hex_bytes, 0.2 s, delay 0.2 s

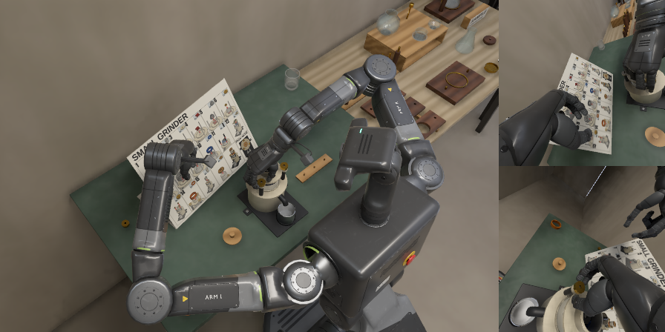R 29 1095 712, 0 100 0, -91 0 -41, 28, tips 15 25 124, 23 68 125, 6 68 125, -10 40 66, -21 40 59. L -175 986 678, 0 100 0, -9 0 -100, 26, tips 16 -27 124, 24 -67 126, 6 -68 125, -10 -40 66, -22 -39 60. Base. Camera 2078, -1 82 57, 100 1 0

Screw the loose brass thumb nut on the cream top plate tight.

800800800800800800D2180182B8018038237F8800812803800800800800800800800800800800800800BA4800800800800800800800800800800800800800800800800800800
